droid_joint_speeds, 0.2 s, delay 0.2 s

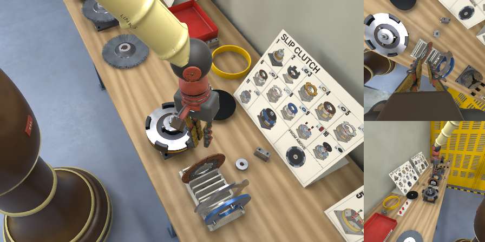R joints 10 40 14 87 -8 32 -60, 700 -141 242, 11 -9 -99, 82 -55 14, 16. Torso joints 415. Base. Camera 609 -535 962, 5 53 -84, 99 -10 0

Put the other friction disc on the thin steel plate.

[0.01, 0.20, -0.07, -0.25, 0.05, 0.31, 0.47, 0.88, 0.000, 0.000, 0.000, 0.00]
